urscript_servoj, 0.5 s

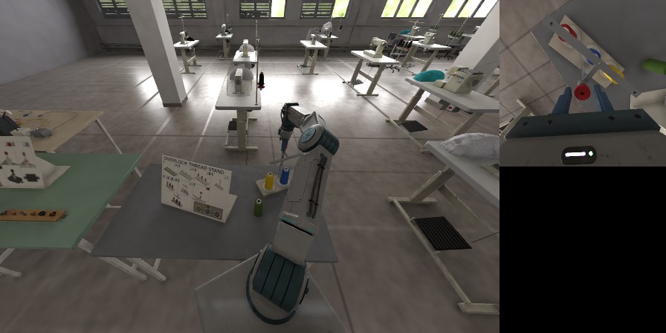R joints 55 63 44 53 141 -76 121, 596 -421 276, 0 0 -100, -62 79 0, 43. Torso joints 612. Base. Head -27 44. Camera -3 112 868, 64 -33 -70, -46 -89 0
servoj([0.9686, 1.0920, 0.7599, 0.9240, 2.4598, -1.3283, 2.1099])
rq_move(156)
set_torso([0.612])
set_base([0.000, 0.000, 0.0000])
set_head([-0.4732, 0.7700])

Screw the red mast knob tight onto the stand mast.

servoj([1.0172, 1.1448, 0.9221, 0.9156, 2.3135, -1.3831, 1.0614])
set_base([0.000, 0.000, -0.0002])
set_head([-0.4718, 0.7703])
